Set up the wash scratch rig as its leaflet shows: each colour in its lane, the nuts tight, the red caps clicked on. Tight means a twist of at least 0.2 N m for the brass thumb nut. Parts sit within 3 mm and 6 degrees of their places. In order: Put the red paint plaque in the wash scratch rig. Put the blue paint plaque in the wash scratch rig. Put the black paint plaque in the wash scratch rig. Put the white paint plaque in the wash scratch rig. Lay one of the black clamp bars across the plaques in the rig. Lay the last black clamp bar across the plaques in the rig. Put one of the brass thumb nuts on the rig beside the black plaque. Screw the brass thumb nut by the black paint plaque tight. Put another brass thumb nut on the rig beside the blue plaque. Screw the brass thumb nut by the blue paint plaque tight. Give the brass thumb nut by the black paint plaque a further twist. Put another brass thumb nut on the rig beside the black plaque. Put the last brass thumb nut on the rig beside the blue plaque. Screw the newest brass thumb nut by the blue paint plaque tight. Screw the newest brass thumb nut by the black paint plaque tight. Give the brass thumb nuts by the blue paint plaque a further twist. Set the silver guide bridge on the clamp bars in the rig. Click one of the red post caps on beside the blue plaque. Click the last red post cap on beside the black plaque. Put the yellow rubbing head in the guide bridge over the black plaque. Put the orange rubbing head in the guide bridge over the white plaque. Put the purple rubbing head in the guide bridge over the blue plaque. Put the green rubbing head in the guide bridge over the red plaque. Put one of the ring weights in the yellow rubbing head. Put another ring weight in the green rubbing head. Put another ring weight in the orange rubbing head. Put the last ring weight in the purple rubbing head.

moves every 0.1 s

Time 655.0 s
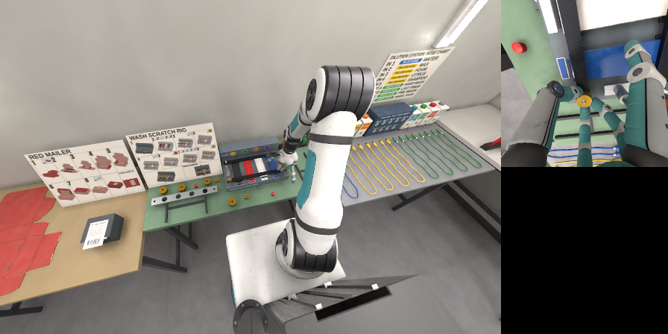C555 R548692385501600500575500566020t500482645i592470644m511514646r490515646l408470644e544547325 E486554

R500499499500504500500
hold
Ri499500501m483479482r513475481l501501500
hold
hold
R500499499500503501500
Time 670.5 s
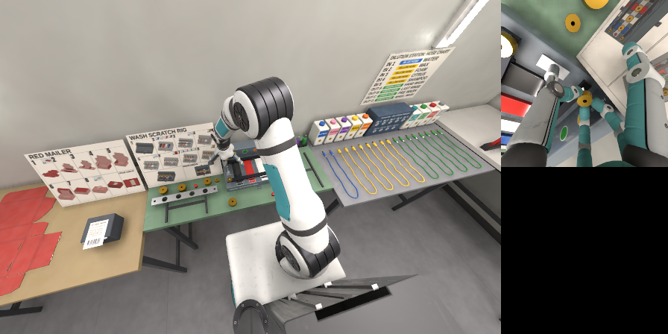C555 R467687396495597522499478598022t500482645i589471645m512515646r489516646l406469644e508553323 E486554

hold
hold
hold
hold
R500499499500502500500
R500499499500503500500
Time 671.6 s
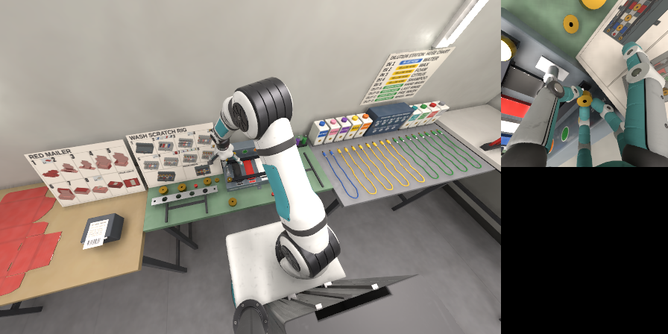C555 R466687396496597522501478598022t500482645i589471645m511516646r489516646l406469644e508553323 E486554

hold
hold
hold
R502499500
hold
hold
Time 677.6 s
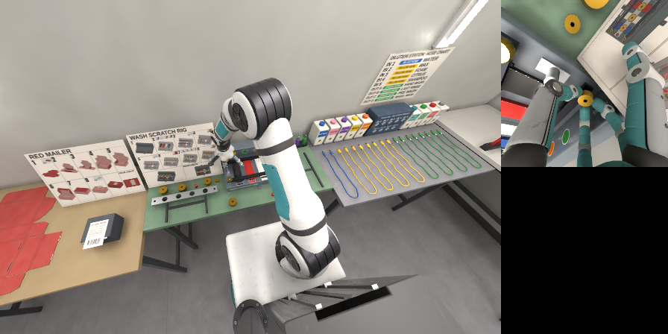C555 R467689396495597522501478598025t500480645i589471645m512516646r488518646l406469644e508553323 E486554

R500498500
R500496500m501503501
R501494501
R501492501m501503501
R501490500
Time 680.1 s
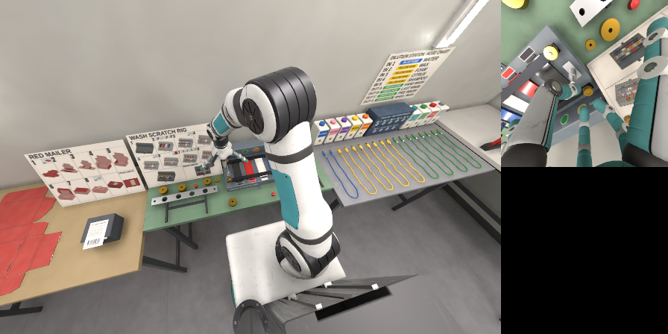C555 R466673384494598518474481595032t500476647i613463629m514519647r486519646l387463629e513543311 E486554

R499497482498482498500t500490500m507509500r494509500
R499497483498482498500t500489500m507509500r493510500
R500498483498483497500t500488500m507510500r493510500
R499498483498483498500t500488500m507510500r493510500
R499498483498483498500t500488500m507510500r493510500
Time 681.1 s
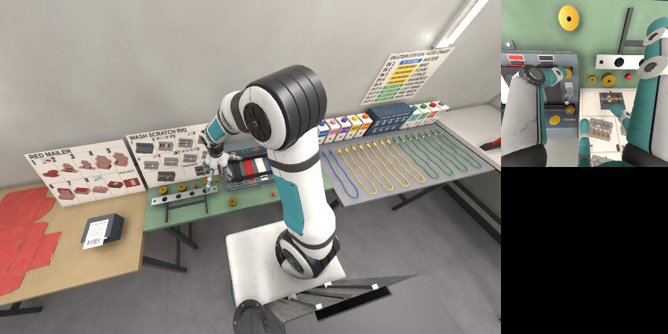C555 R463672366494600508420491559099t500442647i613463629m533546647r467546647l387463629e514540304 E486554

R497499491499482502500t500488500m507510500r493510500
R497499493499483502500t500488500m507510500r493510500
R496500494499483502500t500489500m507510500r493510500
R495500495499483502500t500489500m507510500r493509500
R495500495499483502500t500489500m507509500r493509500
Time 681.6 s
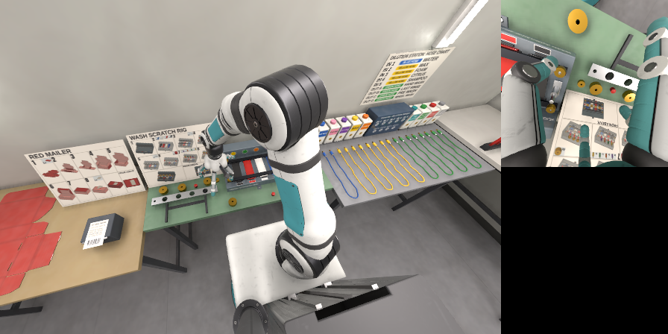C555 R460672363489599503405489530135t500424647i613463629m544561647r456561647l387463629e514539304 E486554

R496499494499483503500t500490500m507509500r493509500
R496499494499482503500t500491500m506509499r493509499
R495500495499482502500t500493500r495506500
R494500496499483502500r498503500
R494500496499483502500m501501500
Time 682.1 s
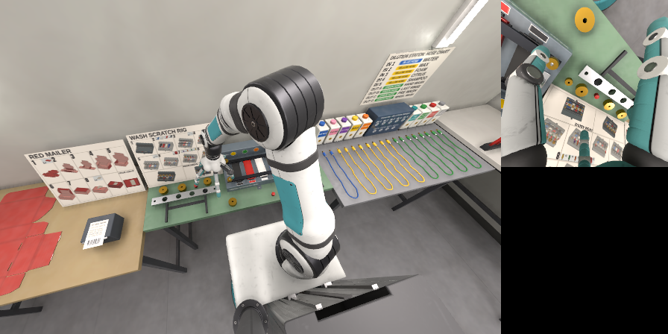C555 R457673360486599498401486501158t500411647i613463629m552573646r447573646l387463629e513540305 E486554

R494500495499483503500
R494500495499483503500
R494500496499483502500
R493500496499483502500
R493500495499482503500
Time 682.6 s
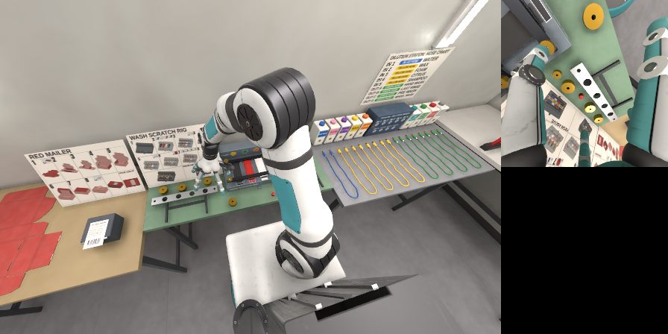C555 R453673358483598490408481466158t500410647i613463629m553573646r447573647l387463629e511542307 E486554

R495499495500482503500
R496499494500483502500
R495499495499483502500
R494500496499483502500
R495500496499483502500
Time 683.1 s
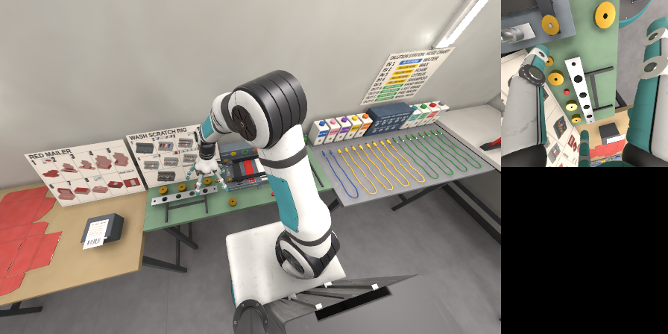C555 R449673355484597484423477440158t500410647i613463629m553573646r447573647l387463629e509544309 E486554

R495501496499483502500
R495501497499483503500
R496502497499483503500
R496504498500483502500
R495508499500485502500
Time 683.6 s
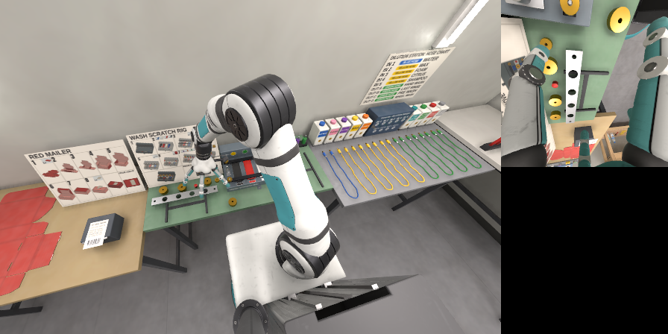C555 R446675354487596477450473418158t500410647i613463629m553573646r447573647l387463629e506546311 E486554

R495521502499491501500
R497533505
R499535504
R500529502
R501520501
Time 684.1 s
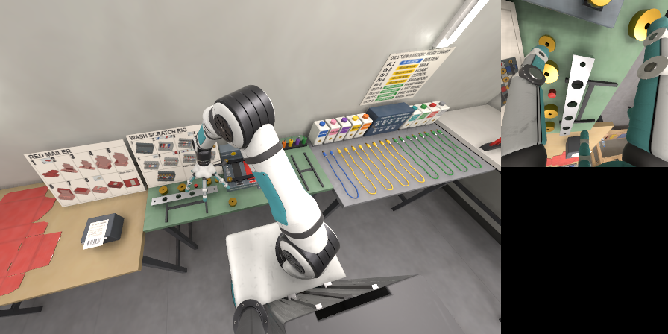C555 R444690355488596475457472414158t500410647i613463629m553573646r447573647l387463629e499555319 E486554

R501512501501500501500
R501505501
hold
hold
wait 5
R501499499
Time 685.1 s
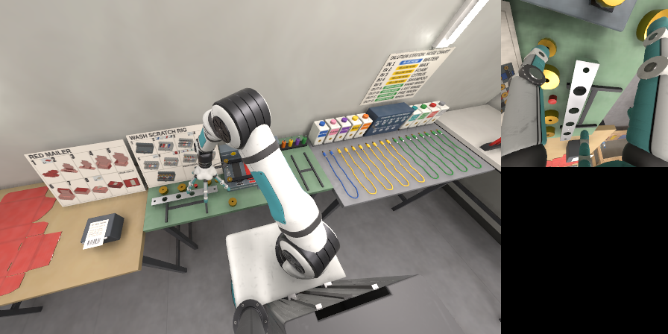C555 R444694356487596475457472414158t500410647i613463629m553573646r447573647l387463629e498557321 E486554

R500501499
R500504498
R500505498
R500504498
R501503499
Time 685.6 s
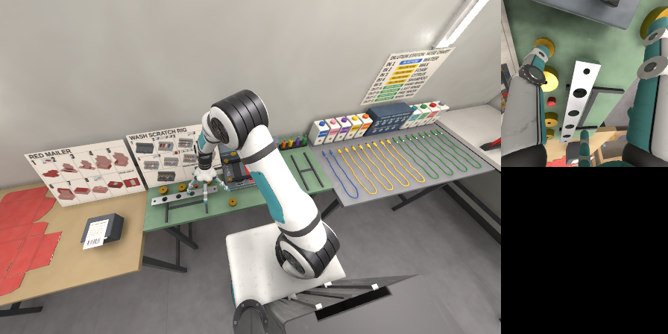C555 R443696355487596475457472414158t500410647i613463629m553573646r447573647l387463629e497559321 E486554

R501503499
R501502500
R500502500
R501502499
R501499499
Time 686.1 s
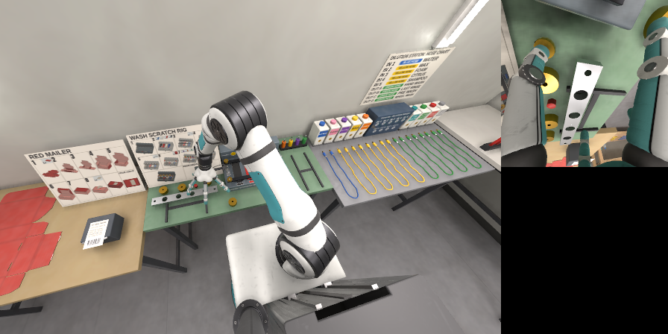C555 R443698355487596476457473414158t500410647i613463629m553573646r447573647l387463629e496559322 E486554

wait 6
Rt500500499
hold
R501500499
hold
R502500498
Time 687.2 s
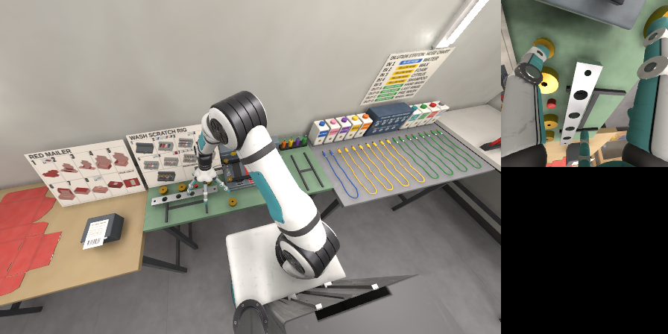C555 R443698355487596476457472414158t500410646i613463629m553573646r447573647l387463629e496560322 E486554

Rt500500501
R503500498
R504500497
R505500496
R506500495
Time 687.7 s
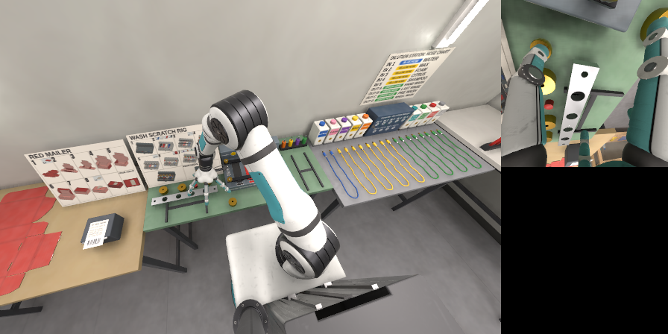C555 R445698354488596476457473414158t500409647i613463629m553573646r447573647l387463629e496559321 E486554

R507499495
R507499494t500502500
R507500494
R507500494t500502500
R507500494
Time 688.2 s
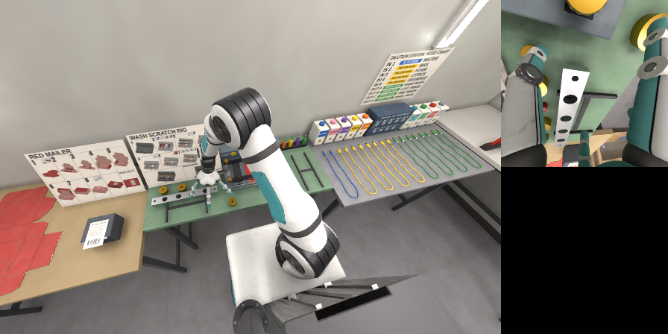C555 R448698352488596476457473414158t500410646i613463629m553573646r447573647l387463629e498557320 E486554

R506500494
R506499495t500501501
R506498496t500499500
R505499496
hold
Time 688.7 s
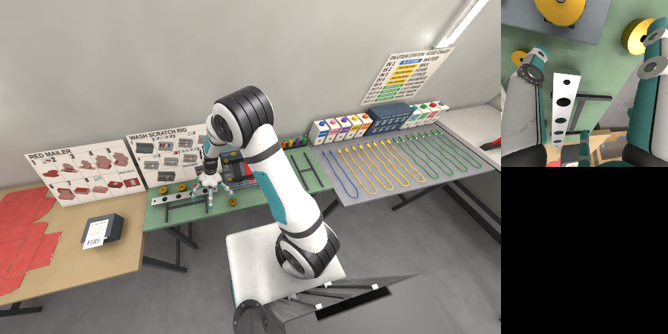C555 R450698349487596475457472414158t500410647i613463629m553573646r447573647l387463629e499556319 E486554

R501499499
hold
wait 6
R500496501
R498493502
R495493504501500500500
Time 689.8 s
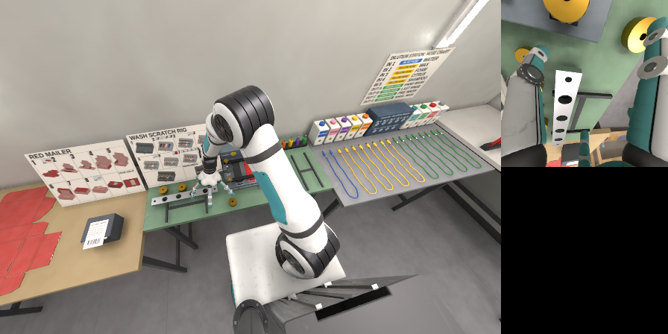C555 R449696350487596475457472414158t500410647i613463629m553573646r447573647l387463629e499555319 E486554

R492496506503500501500
R489499509504501501500
R487501511504501501500
R486502512505500501500
R487502512505500501500
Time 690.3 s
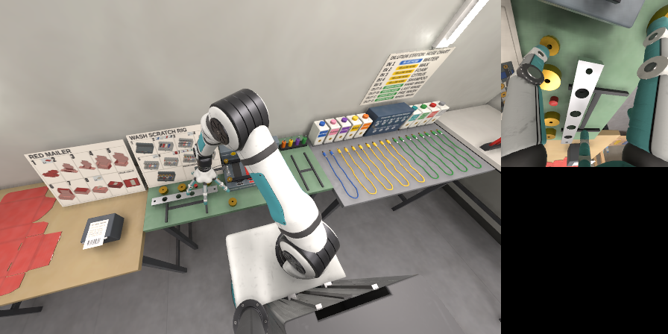C555 R442697356486598483457478412158t500410647i613463629m553573646r447573647l387463629e497557319 E486554

R491503507504500501500
R495504503
R498504501
R500504501
hold
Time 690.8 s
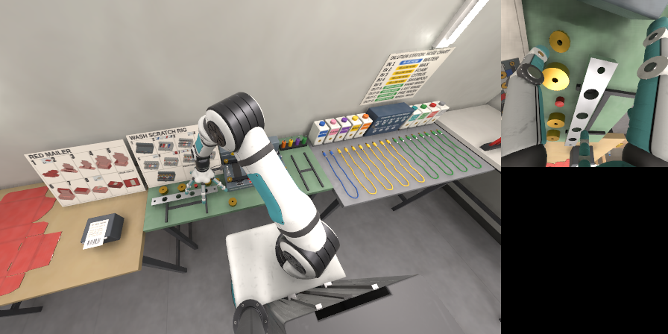C555 R440700358485598485457480412158t500410647i613463629m553573646r447573647l387463629e494559320 E486554

hold
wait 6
R501499499
R501501499
R502503498501500501500
R502503498
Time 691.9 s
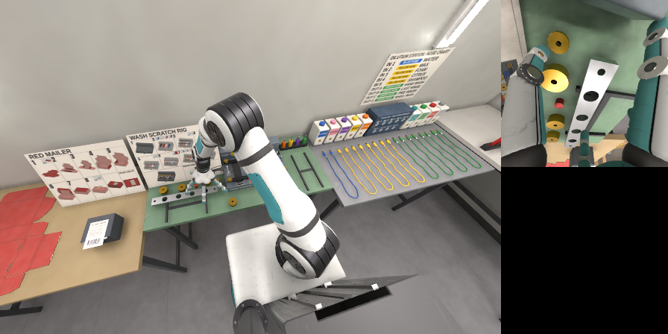C555 R440701358485598486457481412158t500410647i613463629m553573646r447573647l387463629e494560320 E486554

R502503498
R503502498
R504500498
R504499497
R505499496
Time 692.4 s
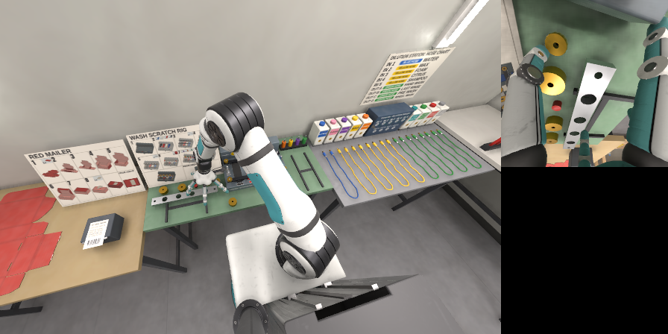C555 R441702357484598486457481412158t500410647i613463629m553573646r447573647l387463629e494560320 E486554

R506498496
R506498496
R506499496
R507499496
R507499496
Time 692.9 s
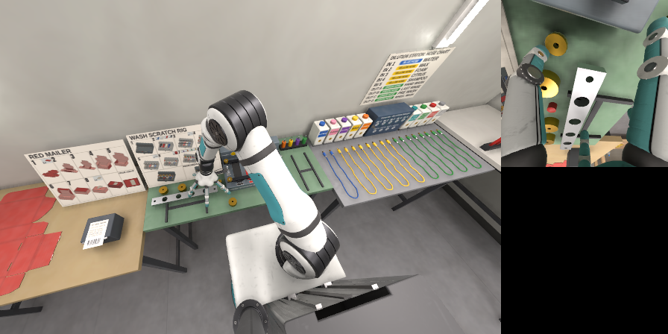C555 R444701355484598486457481412158t500410647i613463629m553573646r447573647l387463629e496558320 E486554

R506499496
R506499496
R506499496
R505499496
R504499497
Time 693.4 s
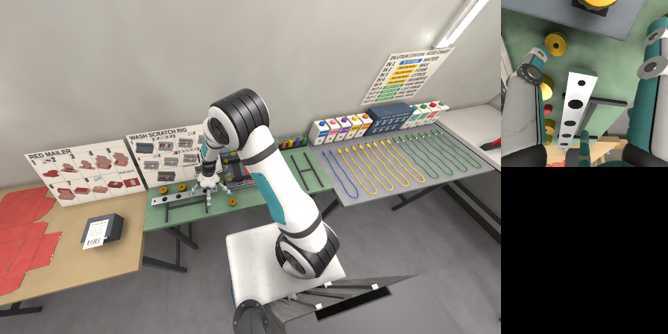C555 R446702353485598486457481412158t500410647i613463629m553573646r447573647l387463629e497557319 E486554

R504499498
hold
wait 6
R501499500
R502499502500501500500
R503500504
